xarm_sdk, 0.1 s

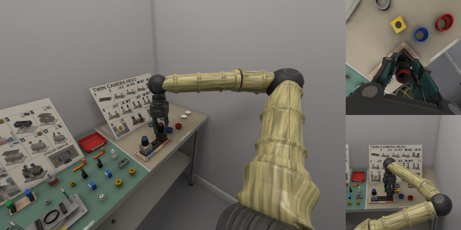R 569 -378 83, -1 0 -100, -76 -65 1, 36. Base. Head -41 31. Camera 118 -60 491, 64 -57 -51, -66 -75 0
arm.set_servo_cartesian([568.9, -377.7, 82.6, 179.5, 0.1, -49.4])
arm.set_gripper_position(273)
base.move(0.0, 0.0, 0.0)
head.move(-41.4, 30.7)

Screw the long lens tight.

arm.set_servo_cartesian([569.5, -377.9, 81.6, 179.3, 0.2, -49.5])
arm.set_gripper_position(313)
head.move(-41.3, 30.8)
